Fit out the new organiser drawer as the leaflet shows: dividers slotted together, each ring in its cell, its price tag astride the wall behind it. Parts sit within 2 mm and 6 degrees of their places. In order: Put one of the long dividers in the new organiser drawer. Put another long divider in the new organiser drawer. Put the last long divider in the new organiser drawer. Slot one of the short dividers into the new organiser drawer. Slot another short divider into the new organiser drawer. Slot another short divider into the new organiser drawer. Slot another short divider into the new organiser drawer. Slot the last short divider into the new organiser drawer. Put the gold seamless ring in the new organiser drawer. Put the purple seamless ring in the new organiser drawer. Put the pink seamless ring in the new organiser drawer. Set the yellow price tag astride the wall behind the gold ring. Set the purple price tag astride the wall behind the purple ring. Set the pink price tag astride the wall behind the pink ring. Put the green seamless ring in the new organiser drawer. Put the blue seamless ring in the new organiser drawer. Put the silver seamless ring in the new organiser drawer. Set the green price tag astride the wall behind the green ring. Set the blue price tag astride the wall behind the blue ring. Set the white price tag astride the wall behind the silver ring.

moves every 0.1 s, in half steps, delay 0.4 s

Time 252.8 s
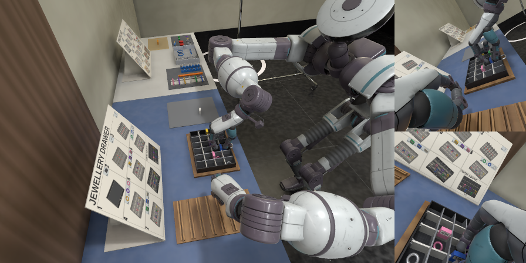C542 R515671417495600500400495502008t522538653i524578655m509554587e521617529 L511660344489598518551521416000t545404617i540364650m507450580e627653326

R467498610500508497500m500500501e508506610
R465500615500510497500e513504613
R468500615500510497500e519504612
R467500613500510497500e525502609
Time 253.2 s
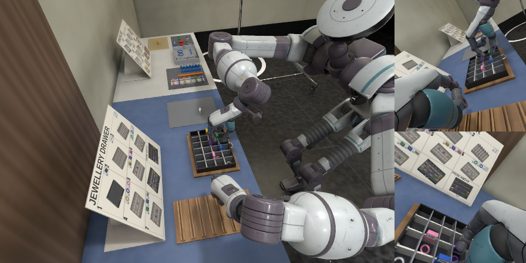C542 R513665424495600501400495504008t522538653i523578654m509554592e521613536 L511660344489598518551521416000t545404617i540364650m507450580e627654326

R467500613500508497500e530504609
R465500615501508496500e534506605
R464500616501510496500e538508603
R465500612500510497500e543508599
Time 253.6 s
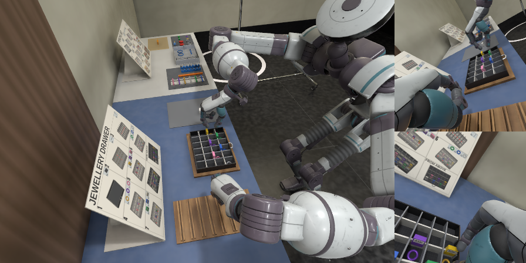C542 R506665446496600500401496510008t522538653i523578654m509554593e523614559 L511660344489598518551521416000t545404617i540364650m507450580e627654326

R468502603500508497500e544504589
R477508582501506499500e536506568
R485516554e525506544
R493516529500502500500i500499500e514508521
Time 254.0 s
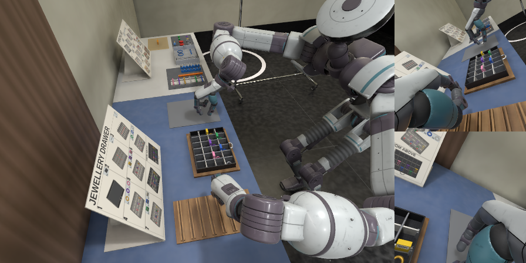C542 R499665469499600500401499516008t522538653i523578654m509554593e530616581 L511660344489598518551521416000t545404617i540364650m507450580e627654326

hold
R499502501
hold
hold
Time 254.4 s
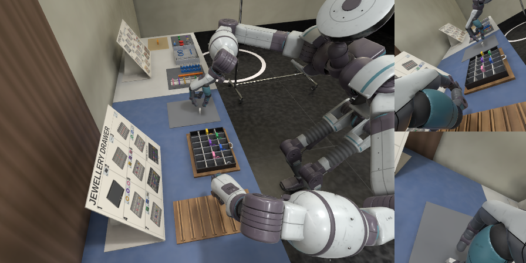C542 R494666487500600500402500520008t522538653i523578654m509554593e537617595 L511659344489598518551521416000t545404617i540364650m507450580e627654326

R500512500
R500524500500502500500
R501532501
R500530500
R500524500
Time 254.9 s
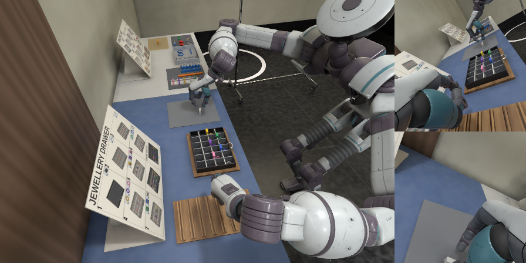C542 R493667488500600500402500521008t522538653i524577654m509554593e538618597 L511660344489598518551521416000t545404617i540364650m507450580e627653326

R500518500
hold
hold
hold
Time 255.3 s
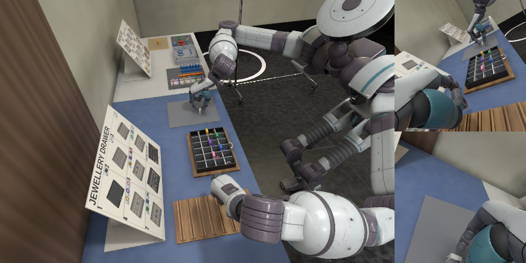C542 R493673488500600500402500521008t522538653i524577654m509554593e538620597 L511660344489598518551521416000t545404617i540364650m507450580e627653326

Rt500501500
Rt500505500i500497500
hold
Rt500504500i501496500
Rt500504500i501496500
Rt499504500
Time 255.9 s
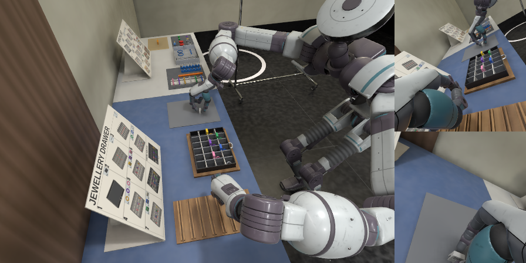C542 R493675488500600500402500521007t522538653i524577654m509554593e538621597 L511660344489598518551521416000t545404617i540364650m507450580e627653326

Rt500504500i500496500
Rt500500499i499500500
Rt500503499i500497499m500500499
Rt501507498i501493498m500500496
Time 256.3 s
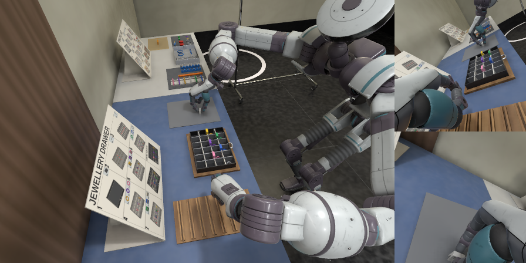C542 R493675488500600500402500521000t522544653i524573655m509554593e538621597 L511660344489598518551521416000t545404617i540364650m507450580e627653326

R500498500t501509497i501492497
R500480500m500500496
R501458499t501508498i502492498m500500496e498476493
R502442489m500500496e495466490
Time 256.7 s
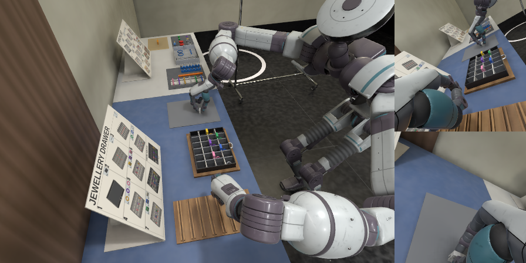C542 R493675488500600500402500521000t521545653i524572655m509554592e538621597 L511660344489598518551521416000t545404617i540364650m507450580e627653326

R507442474m500500496
R513456444501496501500
R520474418501494501500m500500496
R527490397501494501500e456486411
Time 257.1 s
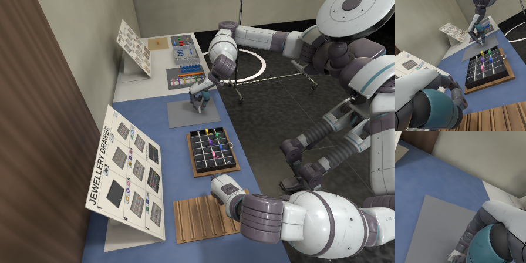C542 R493671488500600500402500521000t522547652i524571654m509554587e538620597 L511660344489598518551521416000t545404617i540364650m507450580e627654326

R529496391501494501500i500492497m500500497e457488401
R529500388501492501500m500501498e462488397
R528500390499492501500e467492397
R528500390499492501500e471494395
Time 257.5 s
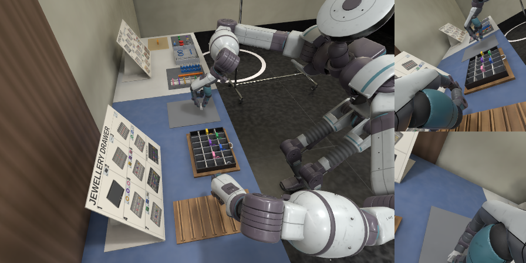C542 R496662478499600500402499519000t522546653i525571655m509555583e533615588 L511659344489598518551521416000t545404617i540364650m507450580e627653326

R529502391500492503500e476498393
R529498388500492503500e480498395
R531500390499492501500e487492393
R531502390499494501500e495462393
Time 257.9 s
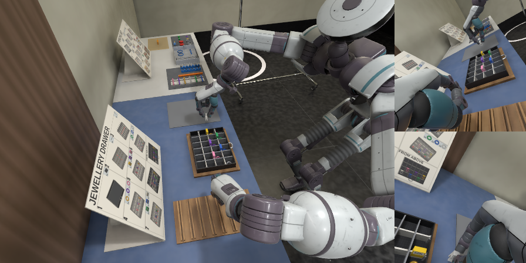C542 R502662456498600501401498515000t522546653i524571655m509555579e526613567 L511659344489598518551521416000t545404617i540364650m507450580e627653326

R529500391499494501500e501456395
R531500390500492503500e504472395
R529502391499492501500e505498396
R527506400497494503500e507502409
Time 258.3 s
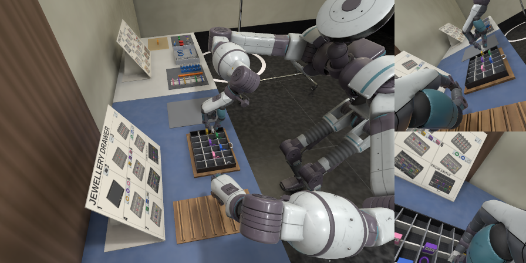C542 R508662434497600501400497509000t522546653i524571655m509556579e522612545 L511660344490598518551521416000t545404617i540364650m507450580e627654326

R523512415499494501500e509504422
R515520446
R505526474499498501500
R500522494
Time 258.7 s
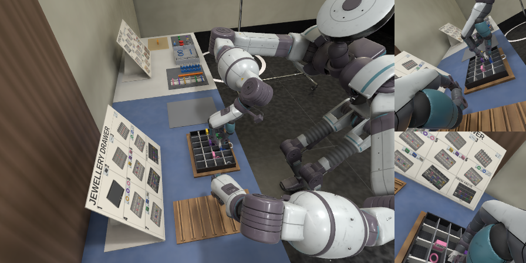C542 R514662412496600501400496505000t522546653i524571655m509556579e523606524 L511659344489598518551521416000t545404617i540364650m507450580e627653326

hold
hold
R501500501
hold
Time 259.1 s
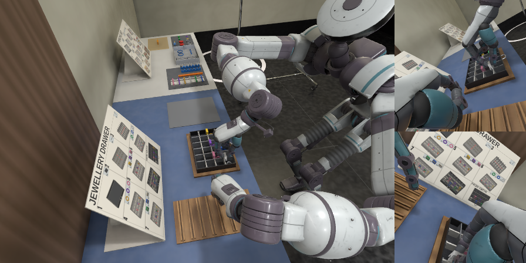C542 R518666399496600501400496502000t522546653i524571655m509556579e524608512 L511660344489598518551521416000t545404617i540364650m507450580e627653326

R500504500500498500500
R501506501500496503500
R501508501502494504500
R501508501
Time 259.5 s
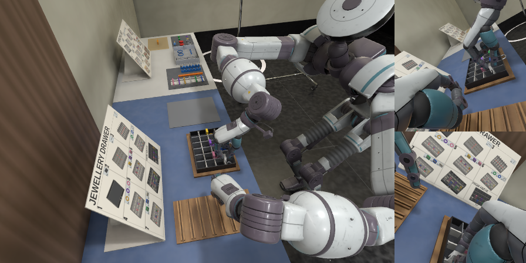C542 R518667399495600500400495502000t522546653i524571655m509556579e524608512 L511660344489598518551521416000t545404617i540364650m507450580e627653326

R499510501
R500514500
R499514499
R500514497
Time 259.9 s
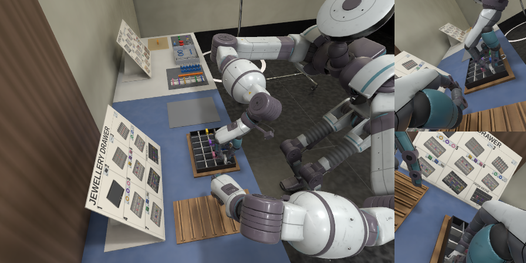C542 R518668399494600500400494499000t522546653i524571655m509556579e524609512 L511660344489598518551521416000t545404617i540364650m507450580e627653326

R500510497
hold
hold
hold
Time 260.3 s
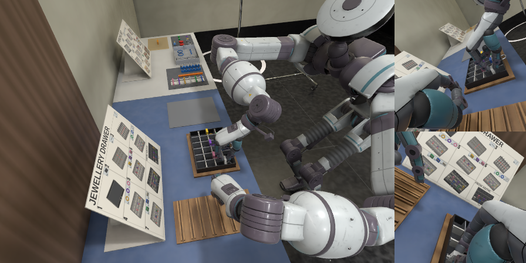C542 R518670399493600501400493499000t522546653i524571655m509556579e524610512 L511660344489598518551521416000t545404617i540364650m507450580e627653326

Rt501504499i501496499
Rt500501500i500500501
Rt500499500i500501500
Rt500499500
Rt500499500i500500499
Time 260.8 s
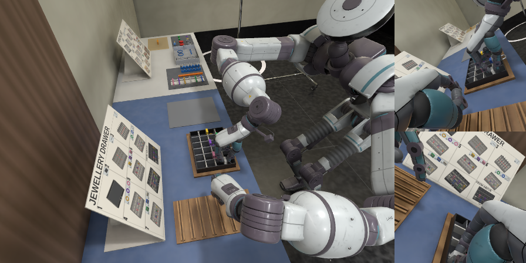C542 R518671399493600501400493499000t521546653i524571655m509556579e524611512 L511660344489598518551521416000t545404617i540364650m507450580e628653326

Rt500499500i499501500
Rt500494500i499505500m500500501
Rt500493500i499506500m500499506
Rt500495500m500499505
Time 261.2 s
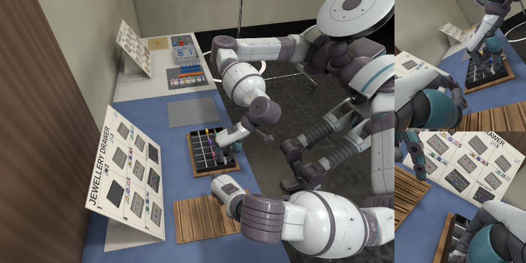C542 R518671399493600501400493499000t521545653i524572655m509556579e524611512 L511660344489598518551521416000t545404617i540364650m507450580e628653326

Ri500501500m500499509
R500488500
R500466500m499500506e503476500
R500444500e503466506
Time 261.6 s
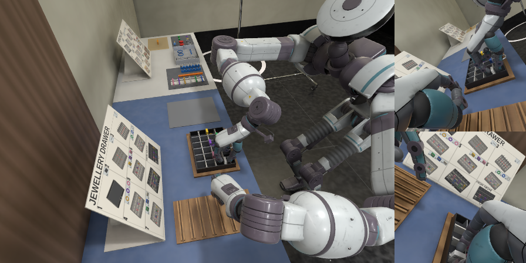C542 R518671399493600501400493499007t521539653i523577655m509555583e524611512 L511660344489598518551521416000t545404617i540364650m507450580e627653326

R501432501m500500503e504464504
R499426507e505462510
R498424517501498499500e504458520
R498434541501496499500e499466548
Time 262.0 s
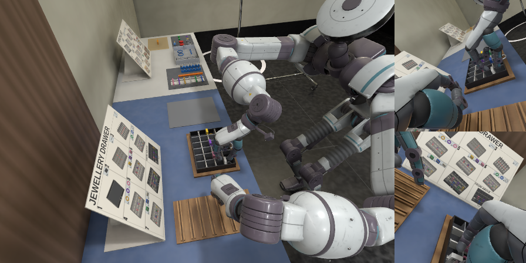C542 R518667399493600501400493499007t521538653i524578655m509554591e524609512 L511660344489598518551521416000t545404617i540364650m507450580e627653326

R496454572500492497500e494482581
R493472597500490497500e492492607
R492488609500488497500e495498621
R492498615501488496500e500508627
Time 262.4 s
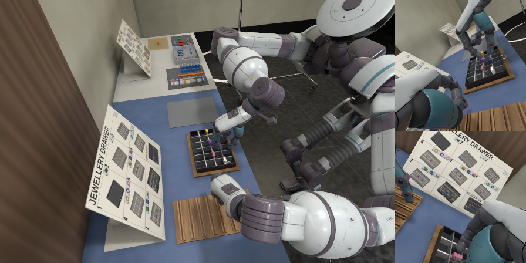C542 R518652401493600501400493498007t521538653i524577655m509554593e525601514 L511660344489598518551521416000t545404617i540364650m507450580e627653326

R492502615501488496500e506512633
R492502615501488496500e513514637
R492498615500488497500e521514634
R492500618501488496500e530514633
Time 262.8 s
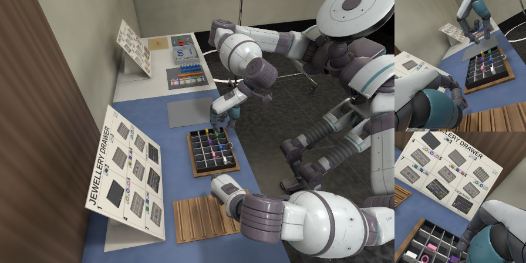C542 R516647421494600500401494491007t521538653i524577655m509554593e524599533 L511659344489598518551521416000t545404617i540364650m507450580e627653326

R492500618501486496500
R492500618501486496500
R492500615501488496500e554520628
R492498609501488496500e559514619
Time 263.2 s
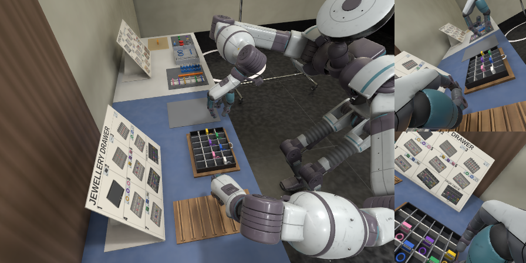C542 R514648444496600500402496482007t521538653i524577655m509554593e526601560 L511660344489598518551521416000t545404617i540364650m507450580e627654326

R493498602501488496500
R494498587500492497500
R496502564500494497500
R496502537
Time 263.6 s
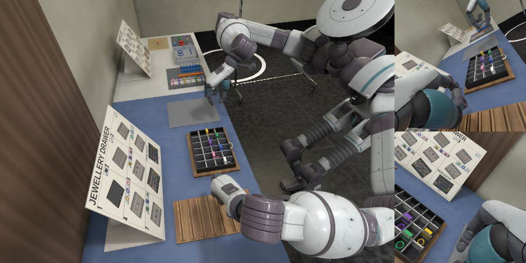C542 R513648467498600500404498473007t521538653i524577655m509554593e534605587 L511660344489598518551521416000t545404617i540364650m507450580e627654326

R498500514
R500500503
hold
hold
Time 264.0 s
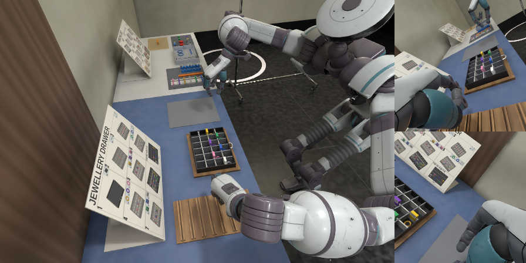C542 R512647483500600500405500467007t521538653i524577655m509554593e545609606 L511659344489598518551521416000t545404617i540364650m507450580e627654326

hold
hold
hold
hold
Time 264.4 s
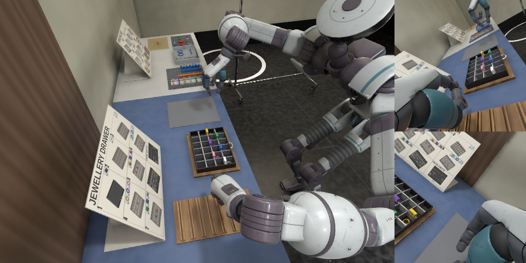C542 R511647484500600500405500467007t521538653i524577655m509554593e546610608 L511660344489598518551521416000t545404617i540364650m507450580e627654326

hold
hold
hold
hold
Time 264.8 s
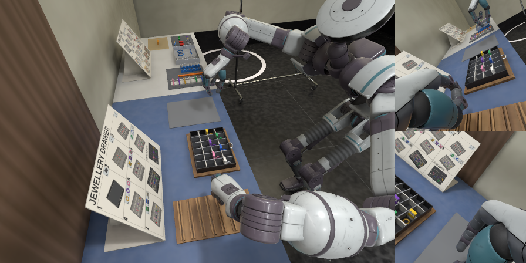C542 R511647484500600500405500467007t521538653i524577655m509554593e546610608 L511660344489598518551521416000t545404617i540364650m507450580e627654326

hold
hold
hold
hold
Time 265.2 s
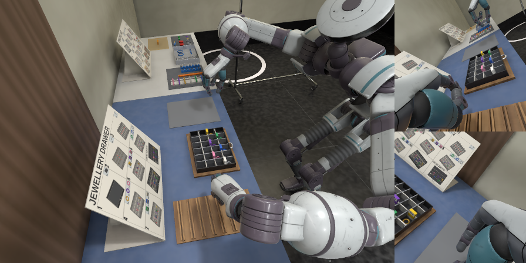C542 R511647484500600500405500467007t521538653i524577655m509554593e546610608 L511660344489598518551521416000t545404617i540364650m507450580e627654326

done
